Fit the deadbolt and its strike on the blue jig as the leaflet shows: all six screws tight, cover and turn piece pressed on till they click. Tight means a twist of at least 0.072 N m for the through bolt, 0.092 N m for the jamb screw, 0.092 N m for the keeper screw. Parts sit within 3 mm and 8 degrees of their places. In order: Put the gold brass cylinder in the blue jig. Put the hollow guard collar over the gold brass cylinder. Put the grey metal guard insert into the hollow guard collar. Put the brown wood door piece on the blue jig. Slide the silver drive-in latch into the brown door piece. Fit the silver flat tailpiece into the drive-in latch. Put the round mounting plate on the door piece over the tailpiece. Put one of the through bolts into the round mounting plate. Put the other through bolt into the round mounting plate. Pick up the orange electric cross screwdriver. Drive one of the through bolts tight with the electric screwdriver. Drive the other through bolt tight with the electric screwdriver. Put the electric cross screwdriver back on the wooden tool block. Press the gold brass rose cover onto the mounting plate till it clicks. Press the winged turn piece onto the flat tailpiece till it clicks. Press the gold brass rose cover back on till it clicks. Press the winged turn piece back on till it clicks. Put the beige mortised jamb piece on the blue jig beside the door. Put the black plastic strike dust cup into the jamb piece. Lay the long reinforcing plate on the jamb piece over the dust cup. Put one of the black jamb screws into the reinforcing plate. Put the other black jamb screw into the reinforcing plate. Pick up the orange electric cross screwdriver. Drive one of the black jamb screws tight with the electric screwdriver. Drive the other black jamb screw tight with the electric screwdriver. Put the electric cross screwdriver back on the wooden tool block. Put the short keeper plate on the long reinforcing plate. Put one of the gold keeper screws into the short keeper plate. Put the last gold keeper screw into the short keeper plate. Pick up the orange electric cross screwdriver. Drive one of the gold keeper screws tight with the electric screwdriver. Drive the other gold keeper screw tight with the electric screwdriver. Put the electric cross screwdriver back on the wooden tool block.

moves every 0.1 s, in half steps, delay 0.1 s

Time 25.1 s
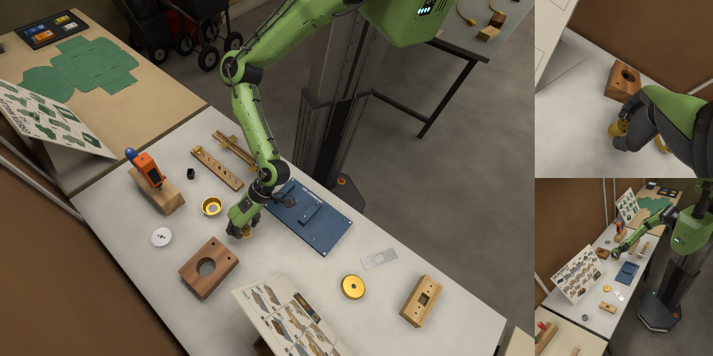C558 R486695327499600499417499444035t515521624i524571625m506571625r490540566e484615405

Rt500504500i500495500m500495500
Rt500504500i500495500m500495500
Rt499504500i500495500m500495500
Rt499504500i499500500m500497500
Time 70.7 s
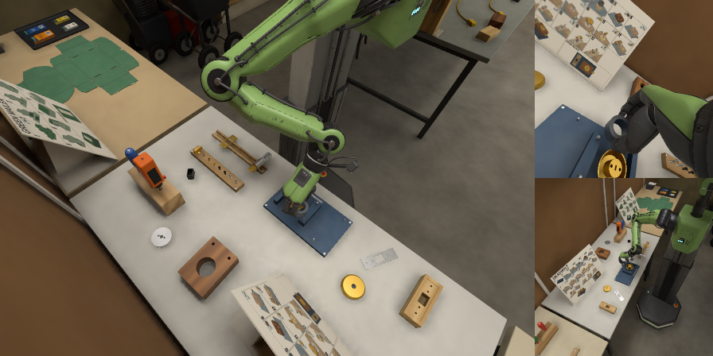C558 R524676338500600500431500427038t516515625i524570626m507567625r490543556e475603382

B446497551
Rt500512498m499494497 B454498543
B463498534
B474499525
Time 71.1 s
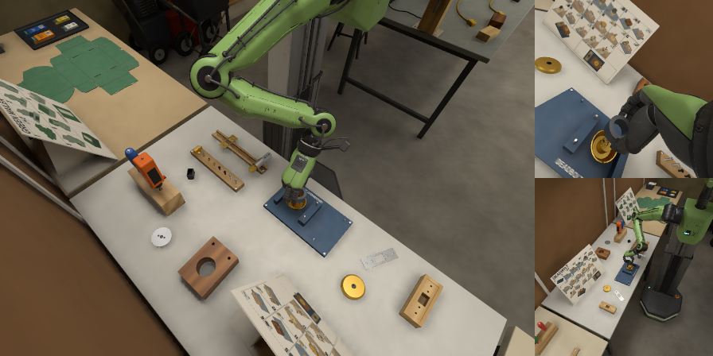C558 R523676348500600500444500417038t516515625i524570626m506567625r490543556e469603384

R502500499 B485499514
hold
hold
hold
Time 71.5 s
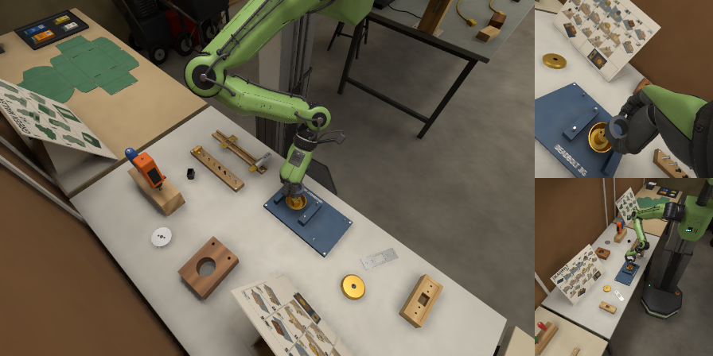C558 R522676352500600500448500415037t515516624i524570626m506566625r490543556e466603385

hold
hold
B500500500
hold
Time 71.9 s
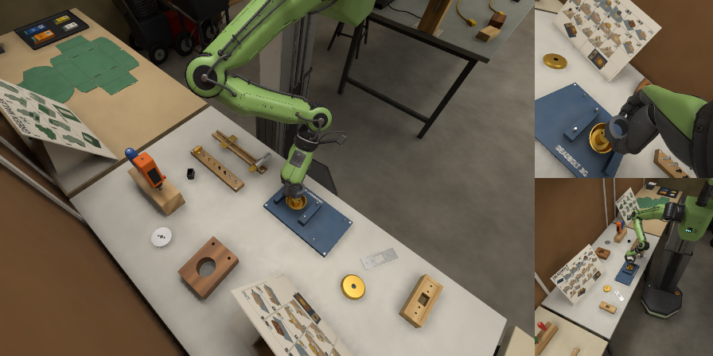C558 R522676352500600500448500415037t515516624i524570626m506566625r490543556e466603384

hold
hold
hold
hold
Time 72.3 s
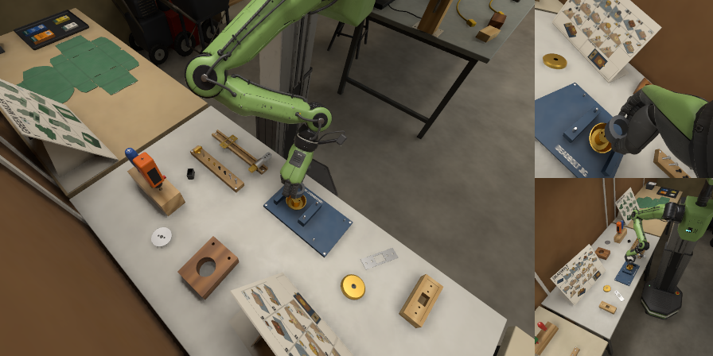C558 R522676352500600500448500415037t515516624i524570626m506566625r490543556e466603384

Rt499512499m500495499
hold
hold
hold
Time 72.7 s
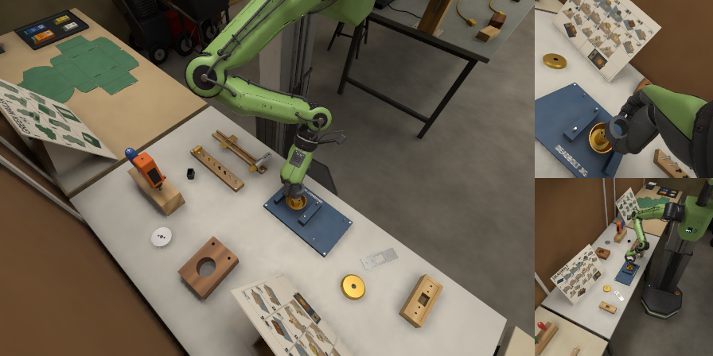C558 R522676352500600500448500415037t514516625i524570626m506567625r490543556e466603384

hold
R500506500e500508500
R500520500e500522500
R501534502e500536500
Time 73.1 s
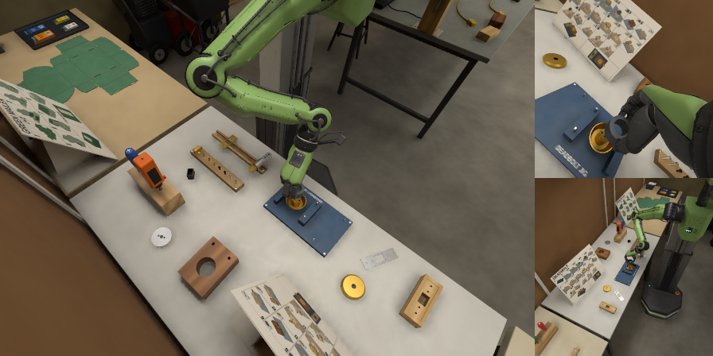C558 R522677352500600500448500415037t514516625i524570626m506567625r490543556e466603384

R501538502e499540498
R501530502e499532498
Rt502512498
hold
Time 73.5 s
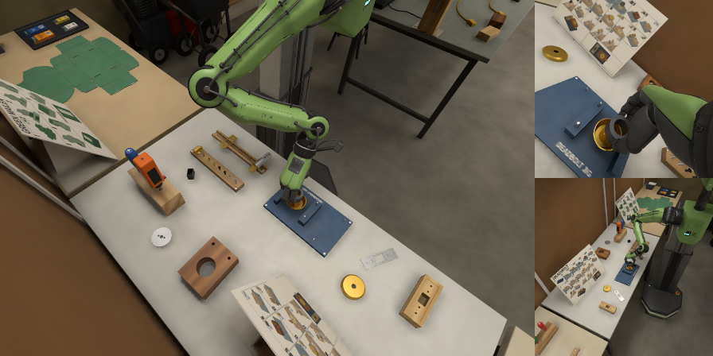C558 R522684352500600500448500415037t514516625i524570626m506567625r490543556e466611384

hold
hold
hold
R502502499500502500500
R502502499499504498500
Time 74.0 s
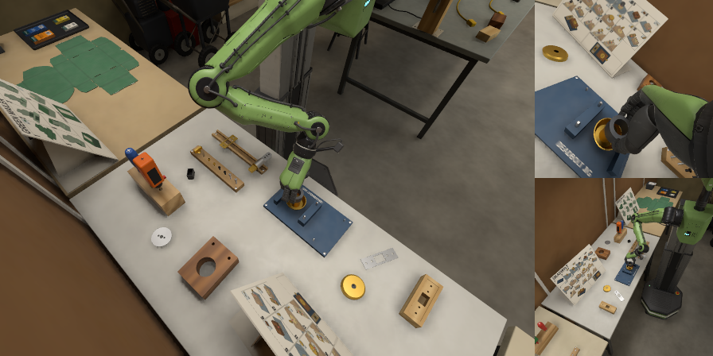C558 R522684352500600500448500415037t515516624i524570626m506567625r490543556e466611385

R503500501499506498500
R501500502499506498500
R500502500499506498500
R500502500499506498500
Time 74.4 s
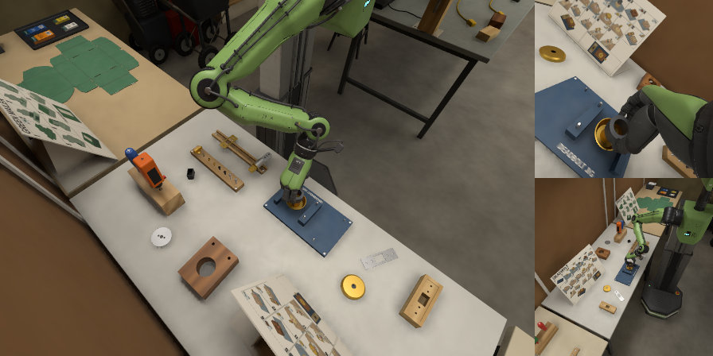C558 R523684352501600499445500417037t515516624i524570626m506567625r490543556e467612385

R502500499499508498500
R502500499497508499500
R500500500499506498500
R501502502499506498500
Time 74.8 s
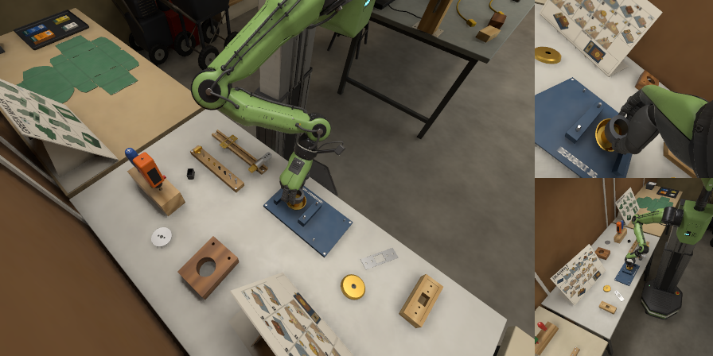C558 R523685351503600498440500420037t515516624i524570626m506567625r490543556e467614386

R501502502499506498500
R503500501499506498500
R503500501500506500500
R502500499500506500500
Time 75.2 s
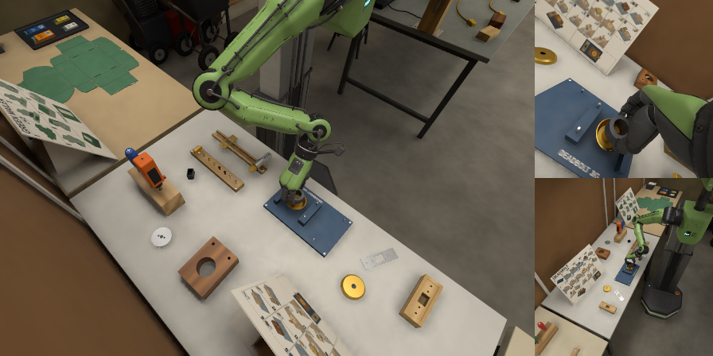C558 R523685351504600498437500422037t515516624i524570626m506567625r490543556e468615387

R500500500497506499500
R500500500499506498500
R501500502
hold
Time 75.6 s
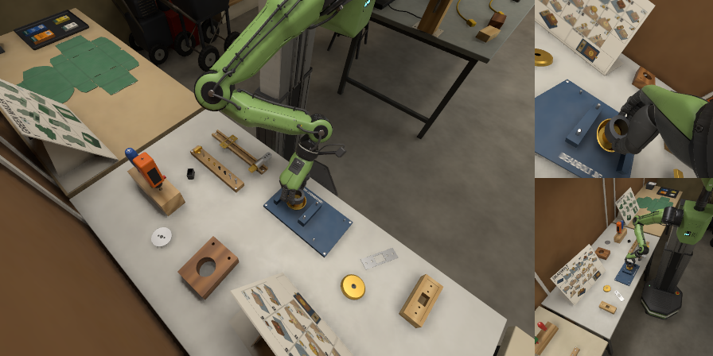C558 R523685351504600497434500425037t515516624i524570626m506567625r490543556e468616388

hold
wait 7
R500502500
R500510500e499512498
R503516501e499518498
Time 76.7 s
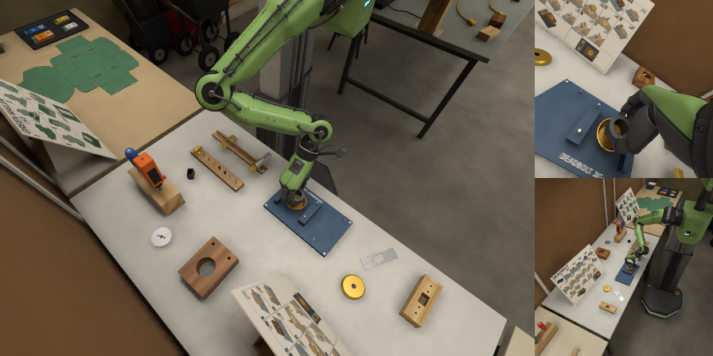C558 R523686351504600497434500425037t515516624i524570626m506567625r490543556e469617388

R503512501
hold
hold
hold
hold
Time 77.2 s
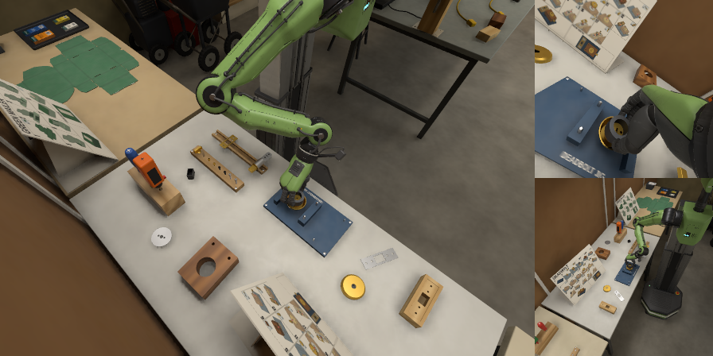C558 R523688351504600497434500425037t515516624i524570626m506567625r490543556e469619388

R500504500e499506496
R500514500e499516496
R500522500e499522498
R501518502e499520498
hold
